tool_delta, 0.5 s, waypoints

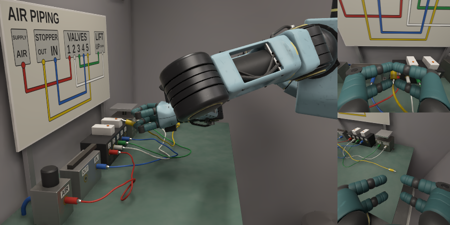R 176 208 1272, -80 57 -18, -22 0 98, 22, tips 19 -19 109, 19 19 109, -19 19 109, -19 -19 109. L -106 225 798, -97 18 15, 15 0 99, 0, tips 19 4 109, 19 -6 110, -19 -10 110, -19 10 110. Base. Camera 380, 0 25 97, 100 0 0

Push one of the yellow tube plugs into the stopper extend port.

R500500500500500500499t500500500i500500500m500500500r500499500 L485326525518500496500t500491492i500514488m500513489r500486489
